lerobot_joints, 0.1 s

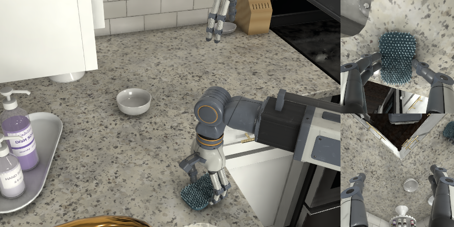R joints -3 115 214 0 -115 -87, 626 -137 300, 0 0 -100, 0 100 0, 126, tips 0 -75 146, 12 74 147, -12 74 147. L joints 1 89 57 0 -89 154, 529 179 23, 0 0 -100, 91 -43 0, 61, tips 0 38 145, 12 -39 146, -12 -40 147. Torso joints 685. Camera 331 807 731, 34 -72 -60, -90 -44 3
{"right_j1.pos": -3.3, "right_j2.pos": 114.8, "right_j3.pos": 213.7, "right_j4.pos": 0.0, "right_j5.pos": -114.9, "right_j6.pos": -86.7, "right_grip.pos": 100, "right_thumb_x.pos": 0.0, "right_thumb_y.pos": -74.9, "right_thumb_z.pos": 145.6, "right_index_x.pos": 11.5, "right_index_y.pos": 73.6, "right_index_z.pos": 146.7, "right_middle_x.pos": -11.5, "right_middle_y.pos": 73.6, "right_middle_z.pos": 146.7, "left_j1.pos": 1.1, "left_j2.pos": 88.7, "left_j3.pos": 57.5, "left_j4.pos": 0.1, "left_j5.pos": -88.5, "left_j6.pos": 153.7, "left_grip.pos": 48, "left_thumb_x.pos": 0.0, "left_thumb_y.pos": 38.1, "left_thumb_z.pos": 145.4, "left_index_x.pos": 11.5, "left_index_y.pos": -39.3, "left_index_z.pos": 146.5, "left_middle_x.pos": -11.5, "left_middle_y.pos": -40.2, "left_middle_z.pos": 146.7, "t1.pos": 684.8}

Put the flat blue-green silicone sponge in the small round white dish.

{"right_j1.pos": -3.3, "right_j2.pos": 114.8, "right_j3.pos": 213.7, "right_j4.pos": 0.0, "right_j5.pos": -114.8, "right_j6.pos": -86.7, "right_grip.pos": 100, "right_thumb_x.pos": 0.0, "right_thumb_y.pos": -74.9, "right_thumb_z.pos": 145.6, "right_index_x.pos": 11.5, "right_index_y.pos": 73.6, "right_index_z.pos": 146.8, "right_middle_x.pos": -11.5, "right_middle_y.pos": 73.6, "right_middle_z.pos": 146.8, "left_j1.pos": 1.5, "left_j2.pos": 90.6, "left_j3.pos": 54.0, "left_j4.pos": 1.6, "left_j5.pos": -88.4, "left_j6.pos": 148.9, "left_grip.pos": 34, "left_thumb_x.pos": 0.0, "left_thumb_y.pos": 29.0, "left_thumb_z.pos": 143.4, "left_index_x.pos": 11.5, "left_index_y.pos": -32.3, "left_index_z.pos": 145.4, "left_middle_x.pos": -11.5, "left_middle_y.pos": -32.2, "left_middle_z.pos": 145.7, "t1.pos": 685.0}
